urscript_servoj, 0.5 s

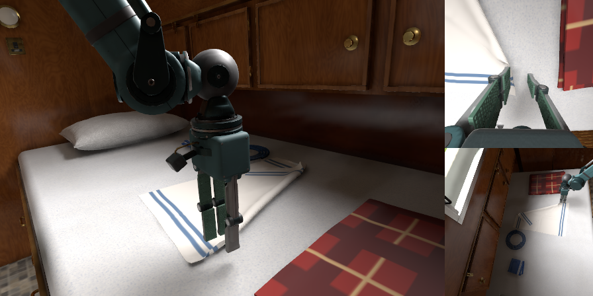R joints 25 29 151 1 90 -19, 625 -275 695, 0 1 -100, -11 -99 -1, 45. Torso joints 12. Camera 342 -669 1015, 57 77 -29, 79 -61 -7
servoj([0.4386, 0.5127, 2.6334, 0.0134, 1.5762, -0.3315])
rq_move(186)
set_torso([0.012])

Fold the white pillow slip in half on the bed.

servoj([0.3308, 0.4425, 2.4759, 0.0085, 1.5729, -0.4484])
